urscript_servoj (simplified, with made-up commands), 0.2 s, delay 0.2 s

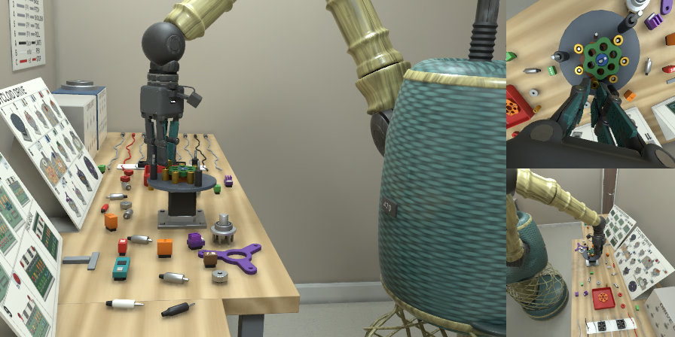R joints 159 19 16 118 -30 -50 72, 629 -207 135, 1 0 -100, 68 73 0, 13. Torso joints 450. Camera 668 894 375, -21 -95 -23, -98 20 5
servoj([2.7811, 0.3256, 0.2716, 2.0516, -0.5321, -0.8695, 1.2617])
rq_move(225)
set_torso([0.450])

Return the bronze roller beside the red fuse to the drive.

servoj([2.7678, 0.3188, 0.2660, 2.0584, -0.5365, -0.8459, 1.2649])
rq_move(233)
